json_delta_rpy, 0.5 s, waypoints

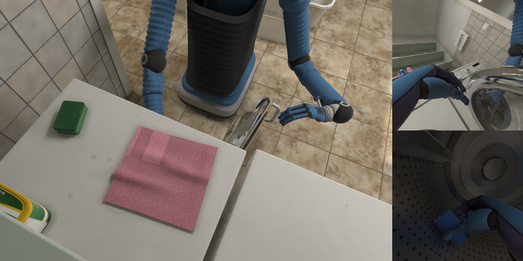R 1007 54 252, 26 0 -97, 97 0 26, 43, tips 15 12 145, 23 71 143, 5 70 143, -11 69 139. L 524 442 632, 50 -71 -50, -29 41 -87, 12, tips 14 -28 144, 23 -55 142, 6 -55 142, -10 -56 137. Camera 1138 324 1508, -42 -18 -89, -42 91 2

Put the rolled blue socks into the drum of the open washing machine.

{"right": {"position": {"x": 0.9, "y": 0.3, "z": 1.2}, "rotation": {"roll": -0.1, "pitch": 0.1, "yaw": 0.0}, "grip": 0.39, "thumb": {"thumb_x": 0.0, "thumb_y": -1.0, "thumb_z": 0.0}, "index": {"index_x": -0.1, "index_y": 1.2, "index_z": 0.0}, "middle": {"middle_x": 0.0, "middle_y": 1.0, "middle_z": 0.0}, "ring": {"ring_x": 0.0, "ring_y": 1.0, "ring_z": 0.0}}, "left": {"position": {"x": 0.3, "y": 0.0, "z": -0.1}, "grip": 0.11, "thumb": {"thumb_x": -0.1, "thumb_y": 0.0, "thumb_z": 0.0}, "middle": {"middle_x": 0.0, "middle_y": -0.2, "middle_z": 0.1}}}
